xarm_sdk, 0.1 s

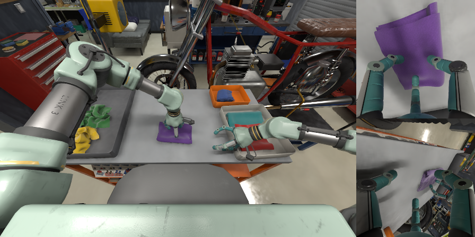R 368 -204 949, 8 71 -70, 31 65 69, 88, tips 0 -52 147, 46 26 147, -45 26 146. L 463 16 920, 0 -1 -100, -99 -15 0, 56, tips 0 36 146, 31 -18 147, -31 -18 147. Base. Head 0 52. Camera 101 -2 1489, 61 0 -79, 0 -100 0
right.set_servo_cartesian([367.7, -204.3, 949.2, 135.3, -9.7, 163.5])
right.set_gripper_position(528)
right.move_thumb(0.0, -51.9, 147.0)
right.move_index(45.7, 26.2, 147.0)
right.move_middle(-45.0, 25.8, 146.5)
left.set_servo_cartesian([462.6, 16.1, 919.5, -179.9, -0.7, -81.3])
left.set_gripper_position(337)
left.move_thumb(0.0, 36.3, 146.4)
left.move_index(31.0, -18.2, 146.6)
left.move_middle(-31.2, -18.3, 146.5)
base.move(0.0, 0.0, 0.0)
head.move(0.0, 52.0)

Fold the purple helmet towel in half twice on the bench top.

right.set_servo_cartesian([365.6, -205.2, 946.1, 132.6, -2.6, 172.3])
right.set_gripper_position(531)
right.move_thumb(0.0, -52.4, 146.9)
right.move_index(45.5, 25.9, 147.0)
right.move_middle(-45.3, 25.9, 146.5)
left.set_servo_cartesian([463.8, 15.2, 918.3, -179.8, -0.1, -81.3])
left.move_thumb(0.0, 36.6, 146.4)
left.move_index(30.9, -18.5, 146.3)
left.move_middle(-31.1, -18.2, 147.3)
head.move(-0.1, 52.0)
